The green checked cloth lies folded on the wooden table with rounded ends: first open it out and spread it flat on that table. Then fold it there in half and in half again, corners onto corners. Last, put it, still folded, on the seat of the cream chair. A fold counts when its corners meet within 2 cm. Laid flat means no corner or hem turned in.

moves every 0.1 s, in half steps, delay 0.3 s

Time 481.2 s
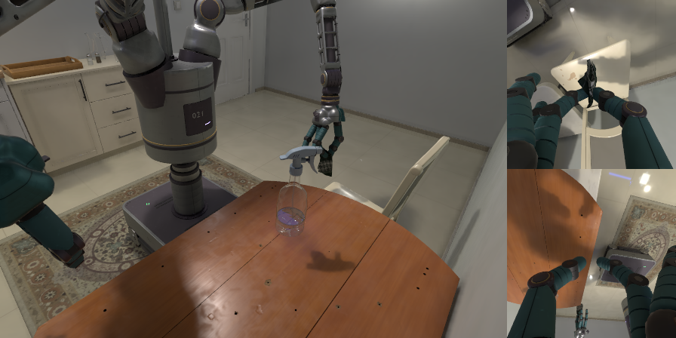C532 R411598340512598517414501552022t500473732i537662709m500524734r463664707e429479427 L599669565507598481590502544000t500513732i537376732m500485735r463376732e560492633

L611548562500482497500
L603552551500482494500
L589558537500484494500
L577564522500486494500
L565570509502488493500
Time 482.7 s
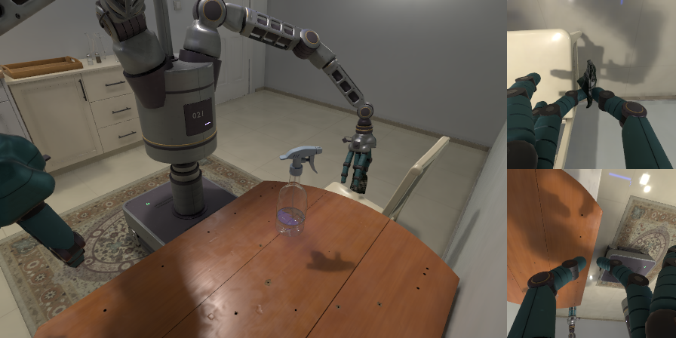C532 R411598340512598517414501552022t500473732i537662709m500524734r463664707e429479427 L650711580511598482574504567000t500513732i537376732m500485735r463376732e560556627

hold
hold
L500498497
hold
hold
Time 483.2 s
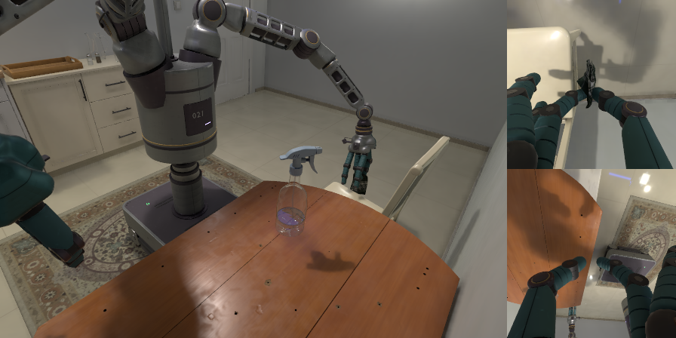C532 R411598340512598517414501552022t500473732i537662709m500524734r463664707e429479427 L650711580512598483574503567000t500513732i537376732m500485735r463376732e561555628

hold
hold
hold
hold
hold
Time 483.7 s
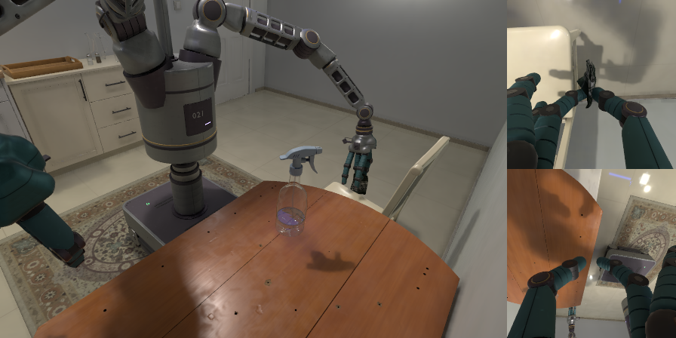C532 R411598340512598517414501552022t500473732i537662709m500524734r463664707e429479427 L650710579512598483574503567000t500513732i537376732m500485735r463376732e561555627

hold
hold
L486508486500498500500
L472516471500496500500e500500494
L458522454500496500500e503492486
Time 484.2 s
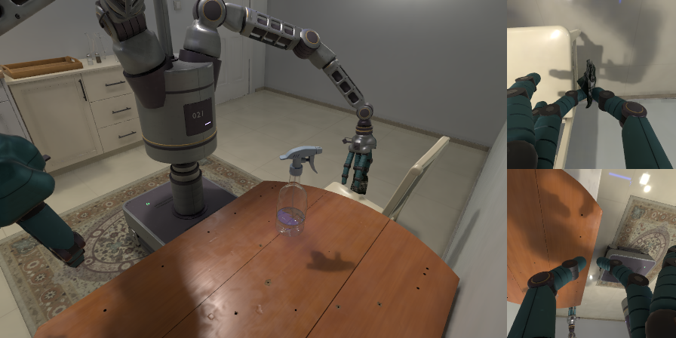C532 R411598340512598517414501552022t500473732i537662709m500524734r463664707e429479427 L650710579512598483574503567000t500513732i537376732m500485735r463376732e561555627

L454522450501494499500e507484479
L450516443500494500500e510480473
L447512443500496500500e513476468
L446508441499496501500
L444508440
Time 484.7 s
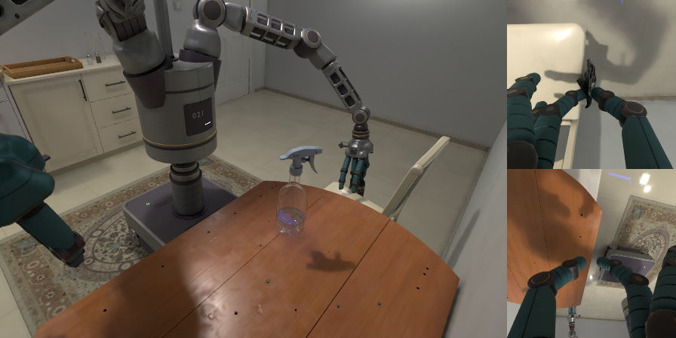C532 R411597340512598517414501552022t500473732i537662709m500524734r463664707e429479427 L642715570513598483571502570000t500513732i537376732m500485735r463376732e562552624

L446504441
L446502438501500501500
L444502440
L444502437
L444502440500500503500
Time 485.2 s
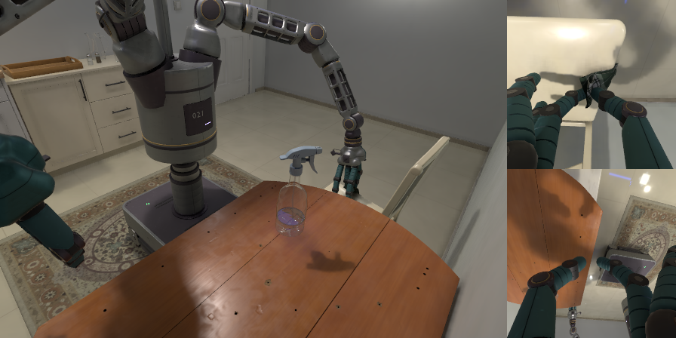C532 R411598340512598517414501552022t500473732i537662709m500524734r463664707e429479427 L628717554514598483569502572000t500513732i537376732m500485735r463376732e566544613

L443502438
L447502443
L451502444501500501500e498484426
L455502451e495484435
L458502457
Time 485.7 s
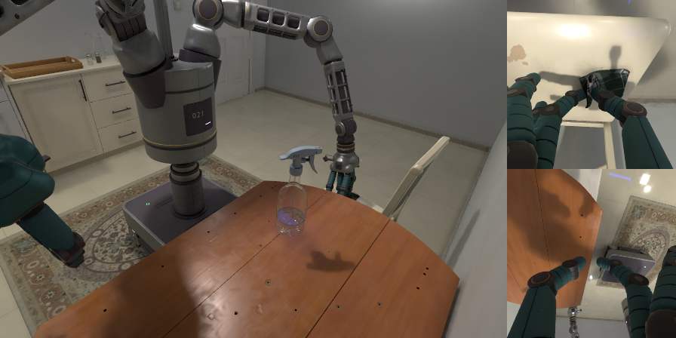C532 R411598340512598517414501552022t500473732i537662709m500524734r463664707e429479427 L614717539514598483568503573000t500513732i537376732m500485735r463376732e567536595

L464502466
L474502470
L480502483
hold
hold
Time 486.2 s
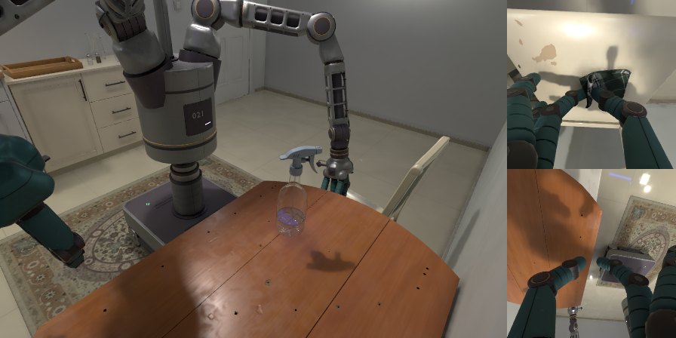C532 R411598340512598517414501552022t500473732i537662709m500524734r463664707e429479427 L606717529514598484568503573000t500513732i537376732m500485735r463376732e565532578

hold
hold
hold
hold
L497502503
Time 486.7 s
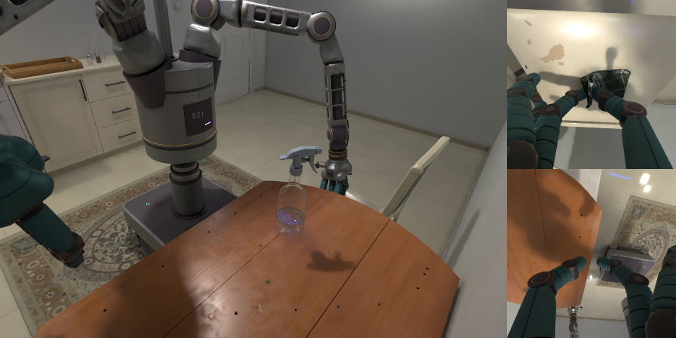C532 R411598340512598517414501552022t500473732i537662709m500524734r463664707e429479427 L604718528513598484568502573000t500513732i537376732m500485735r463376732e565532577

hold
hold
hold
L497502500i500499500m500521491r500499500
L497504500t500493496i500489495m500514494r500490495
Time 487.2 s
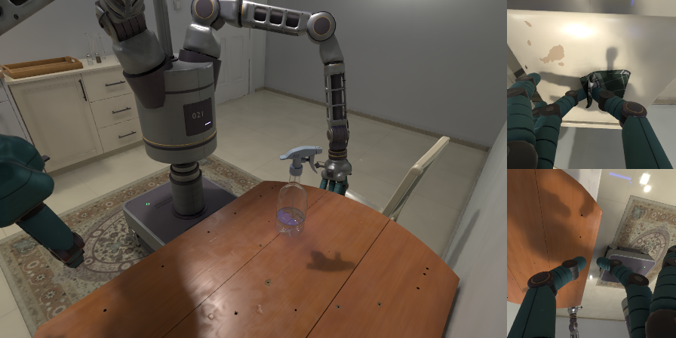C532 R411598340512598517414501552022t500473732i537662709m500524734r463664707e429479427 L604718528513598484568503573000t500513732i537376732m500485735r463376732e565532577

L496504499t500506498i500475486m500500497r500474486
L494504497497500500500t500514499i500471482m500490499r500474484
L493502496t500515500i500479486m500488500r500479486
L493502496499500501500i500482486r500482486
L493500493497500503500t500505501i500489491
L492502494t500501500
L492502494
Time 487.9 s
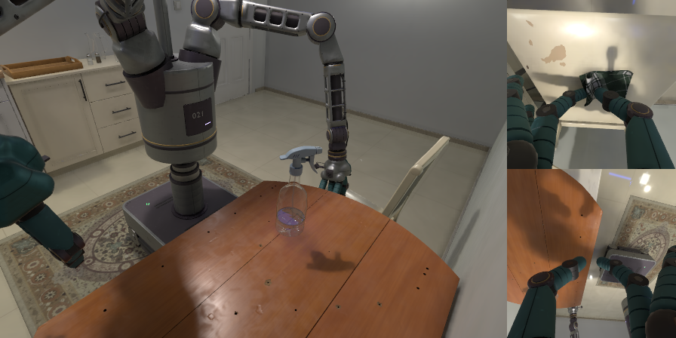C532 R411598340512598517414501552022t500473732i537662709m500524734r463664707e429479427 L603718527513598483568504573022t500526732i537345714m500476734r463346715e565532577

L492500491497500500500
L492500494497500503500
L490500493
L489500491
L483498483496500501500
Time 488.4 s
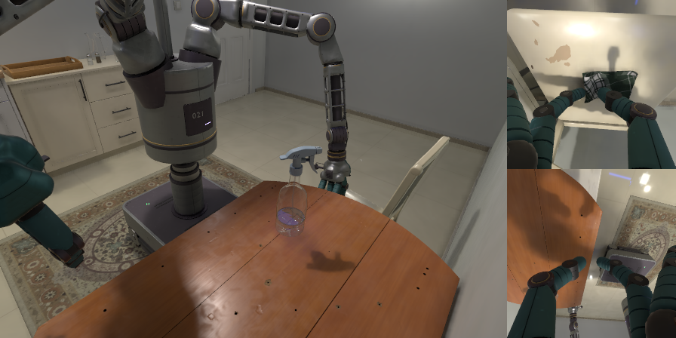C532 R411598339512598517414501552022t500473732i537662709m500524734r463664707e429479427 L602718525511598481568506573027t500529732i537336707m500474734r463336706e566533579

L482496481
R500500503 L482494484
L482484481499500501500
L482470487
L485450496501500499500
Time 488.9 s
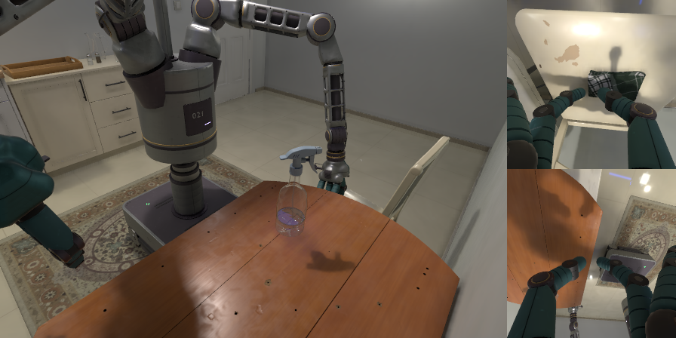C532 R411598340512598517414501552022t500473732i537662709m500524734r463664707e429479427 L599718522510597479568508573026t500529732i537336707m500474734r463335706e565532577

L482434501503502497500
L481420510506502497500
L484414518507500499500
L487416524507500499500
L486426525507500499500
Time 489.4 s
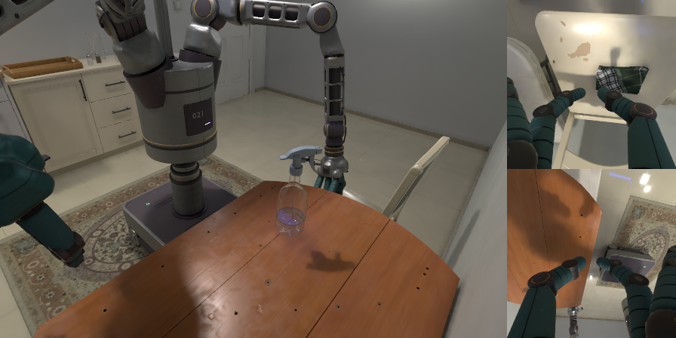C532 R411598339512598517414501552022t500473732i537662709m500524734r463664707e429479427 L595704520512597479568507573027t500529732i537336707m500474734r463335706e561515561

L487442521
L490460515506500500500
L493482513
hold
L496504504
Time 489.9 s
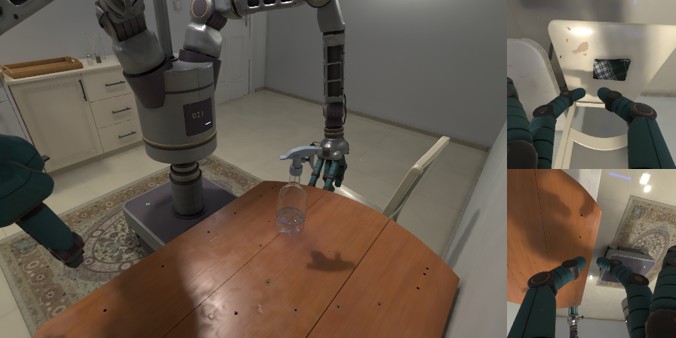C532 R411598340512598517414501552022t500473732i537662709m500524734r463664707e429479427 L594686525514597482568504573027t500529732i537336707m500474734r463335706e556495555

hold
hold
hold
hold
hold
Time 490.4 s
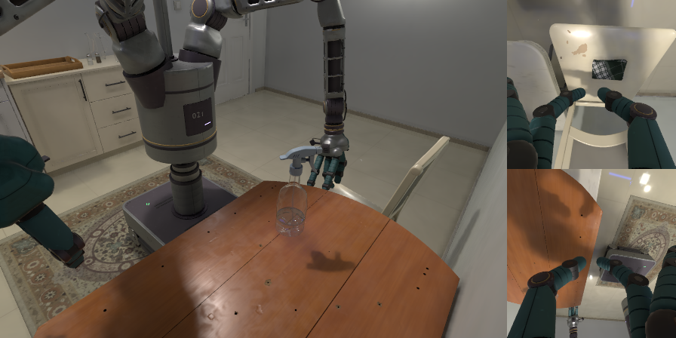C532 R411598340512598517414501552022t500473732i537662709m500524734r463664707e429479427 L594685526513598484568503573027t500529732i537336707m500474734r463335706e556494557

hold
hold
hold
hold
hold
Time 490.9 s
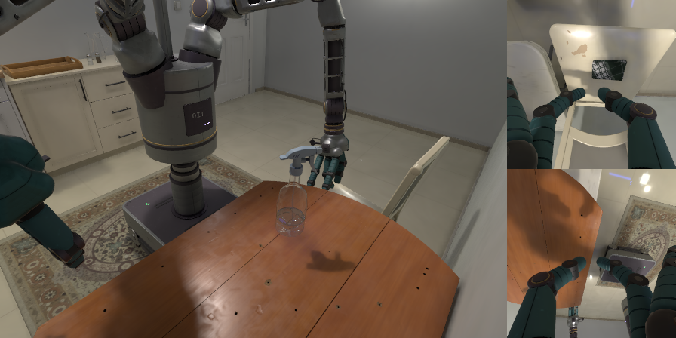C532 R411598340512598517414501552022t500473732i537662709m500524734r463664707e429479427 L594685525513598484568503573027t500529732i537336707m500474734r463335706e556494557

hold
hold
hold
hold
hold
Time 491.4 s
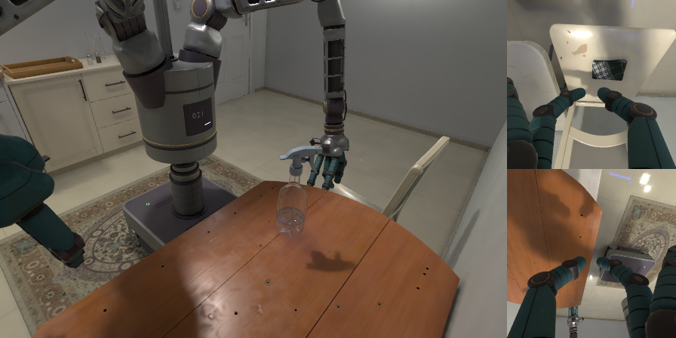C532 R411598340512598517414501552022t500473732i537662709m500524734r463664707e429479427 L594685525513598484568503573027t500529732i537336707m500474734r463335706e556494557

done
